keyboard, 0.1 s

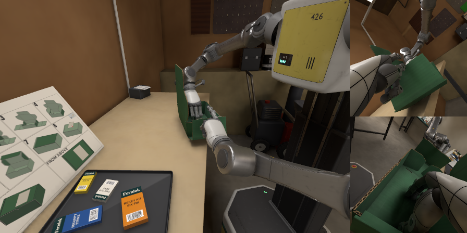R 92 395 804, 0 100 0, 16 0 -99, 61, tips 12 12 134, 25 90 135, 7 90 135, -12 90 131. L 118 354 570, -13 67 73, 12 74 -66, 0, tips 30 -105 101, 29 -155 105, 6 -37 82, -11 -34 77. Camera 1263, -2 43 90, 100 4 0

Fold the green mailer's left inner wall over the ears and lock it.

R> x2 L> d3 f3 w2 i3 q1
